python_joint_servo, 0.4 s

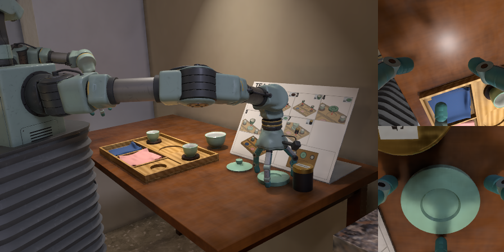R joints 98 73 -119 59 -102 87 13, 429 -660 19, 0 0 -100, -58 81 0, 114, tips 0 -65 147, 56 32 147, -56 33 147. L joints 111 37 -110 99 -106 86 25, 545 178 159, 16 -7 -98, 97 -15 17, 75, tips 0 45 146, 39 -23 146, -39 -23 146. Torso joints 304. Base. Camera -536 -987 442, 82 52 -24, 52 -85 -7
right.servo_j([1.706, 1.267, -2.070, 1.032, -1.778, 1.511, 0.228])
right.gripper.move(0.114)
right.move_thumb(0.000, -0.065, 0.147)
right.move_index(0.056, 0.032, 0.147)
right.move_middle(-0.056, 0.033, 0.147)
left.servo_j([1.938, 0.647, -1.920, 1.733, -1.843, 1.501, 0.440])
left.gripper.move(0.075)
left.move_thumb(0.000, 0.045, 0.146)
left.move_index(0.039, -0.023, 0.146)
left.move_middle(-0.039, -0.023, 0.146)
torso.move(0.304)
base.move(0.000, 0.000, 0.000)

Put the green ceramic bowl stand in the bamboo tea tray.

right.servo_j([1.696, 1.264, -2.068, 1.026, -1.771, 1.501, 0.228])
right.gripper.move(0.106)
right.move_thumb(0.000, -0.060, 0.147)
right.move_index(0.052, 0.030, 0.147)
right.move_middle(-0.053, 0.031, 0.147)
left.gripper.move(0.076)
left.move_thumb(0.000, 0.046, 0.146)
left.move_index(0.040, -0.023, 0.146)
left.move_middle(-0.040, -0.022, 0.146)
